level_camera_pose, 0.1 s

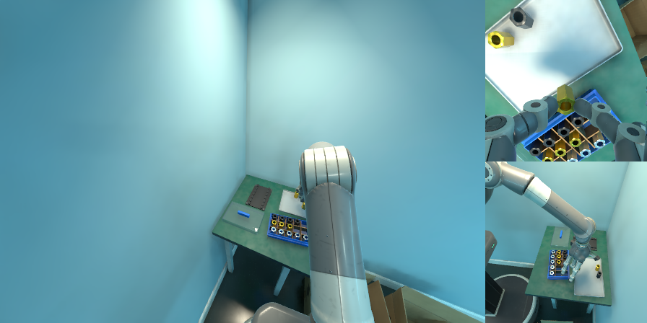R 344 712 556, 2 100 -3, 53 -4 -84, 18, tips 0 -22 175, 30 106 172, 0 19 177, -30 100 174. Base. Camera 1638, 0 62 79, 100 0 0
R586678389502600497553496416018t500500500i500500500m500500500r500500500 B500500500

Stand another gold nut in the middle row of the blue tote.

R580677378502600496552495414004t500513495i500499500m500482493r500496501
